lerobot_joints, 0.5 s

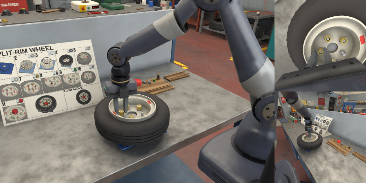R joints -38 41 82 0 57 51, 443 297 87, 0 0 -100, -24 -97 0, 23. Torso joints 530. Base. Camera -202 661 573, 73 -49 -48, -55 -83 2
{"j1.pos": -37.8, "j2.pos": 41.2, "j3.pos": 81.8, "j4.pos": -0.1, "j5.pos": 56.9, "j6.pos": 51.5, "grip.pos": 21, "t1.pos": 530.0, "forward.pos": 0.0, "left.pos": 0.0, "turn_left.pos": 0.0}

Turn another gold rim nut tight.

{"j1.pos": -37.8, "j2.pos": 41.3, "j3.pos": 81.6, "j4.pos": 0.1, "j5.pos": 57.0, "j6.pos": -17.0, "grip.pos": 21, "t1.pos": 530.0, "forward.pos": 0.0, "left.pos": 0.0, "turn_left.pos": 0.0}
